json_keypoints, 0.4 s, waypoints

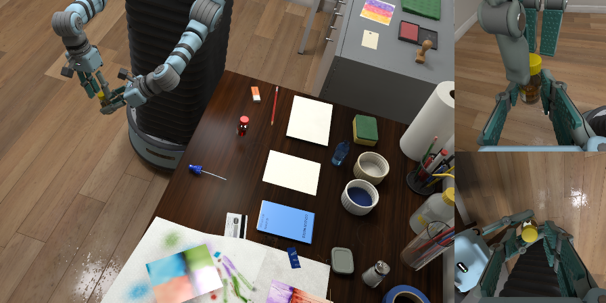R 503 -70 776, 0 26 -97, -14 -96 -26, 44. L 502 -51 722, 23 -76 -61, -97 -24 -7, 31. Camera 1280 483 1712, -60 -11 -79, -31 95 11
{"right": {"points": [502.9, -101.6, 892.0, 507.1, -39.8, 784.3, 498.3, -100.9, 767.9]}, "left": {"points": [474.7, 39.9, 795.1, 477.0, -57.6, 720.5, 526.9, -45.4, 723.9]}}

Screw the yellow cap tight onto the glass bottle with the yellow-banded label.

{"right": {"points": [502.2, -101.8, 892.4, 503.7, -59.4, 779.5, 500.4, -81.9, 773.5]}, "left": {"points": [474.7, 40.0, 795.1, 481.5, -56.4, 720.9, 522.3, -46.5, 723.7]}}
